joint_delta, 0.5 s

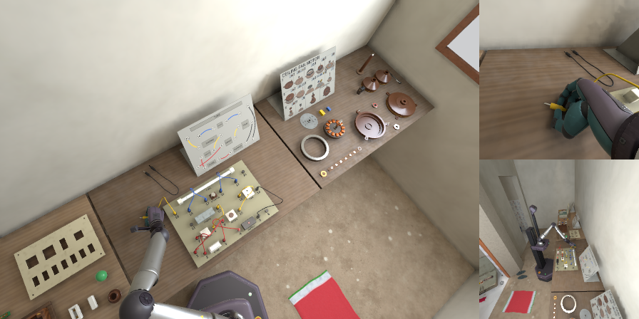R joints -51 60 -39 98 141 20 -67, 620 244 -3, 15 45 -88, 95 -32 0, 2, tips 18 32 106, 19 54 108, 7 43 69, -10 41 61, -21 40 55. Torso joints 641. Base. Camera 276 1 1323, 35 -21 -91, -31 -95 9

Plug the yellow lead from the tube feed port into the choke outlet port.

R506473507507475487506498t500500500i500497499m500500500r500500500l500500500
